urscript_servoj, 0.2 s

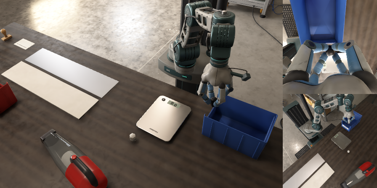R joints -37 -10 14 69 27 88 66, 499 373 175, 10 9 -99, 70 -72 1, 21, tips 0 -19 157, 20 0 157, 0 21 157, -20 0 157. Torso joints 590. Camera 1167 551 883, -55 -44 -71, -57 82 -6
servoj([-0.6412, -0.1786, 0.2501, 1.2091, 0.4688, 1.5415, 1.1480])
rq_move(221)
set_thumb([0.000, -0.019, 0.157])
set_index([0.020, 0.000, 0.157])
set_middle([0.000, 0.021, 0.157])
set_ring([-0.020, 0.000, 0.157])
set_torso([0.590])

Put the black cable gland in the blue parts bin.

servoj([-0.7262, -0.1756, 0.3242, 1.1215, 0.5053, 1.5334, 1.1770])
rq_move(245)
set_thumb([0.000, -0.011, 0.153])
set_index([0.004, 0.000, 0.149])
set_middle([0.000, 0.006, 0.149])
set_ring([-0.005, 0.000, 0.150])
